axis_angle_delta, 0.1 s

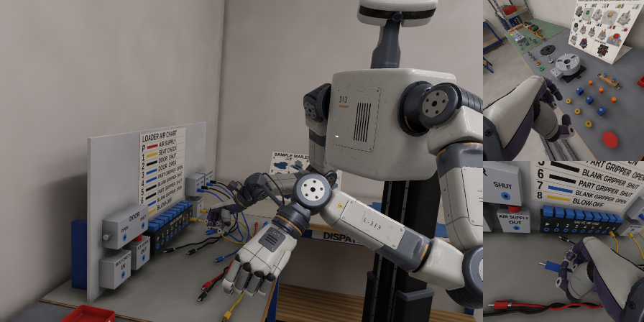R 366 -353 123, 34 12 -93, 41 -91 3, 0, tips 19 38 106, 20 47 106, 7 45 63, -10 43 55, -22 42 51. L 524 197 228, 20 -29 -93, -82 -57 0, 18, tips 17 -24 106, 17 -70 107, 6 -44 74, -10 -40 66, -22 -39 60. Base. Camera 804 788 574, -41 -90 -16, -91 41 7

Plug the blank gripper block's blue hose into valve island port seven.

right position: -1.2 -7.5 1.0; rotation: -0.12 -0.02 -0.99 17.7; thumb: 0.2 2.2 -1.6; index: 0.5 -1.9 -1.8; middle: 0.0 0.0 0.0; ring: 0.0 0.0 0.0; little: 0.1 -0.1 0.0
left position: 0.0 0.0 0.0; rotation: 0.94 0.14 0.32 0.1; gripper: 1.9; thumb: 0.0 0.1 0.0; middle: 0.0 0.0 0.0; ring: 0.0 0.0 0.0; little: 0.0 0.0 0.0
base: 0.0 0.0 0.0
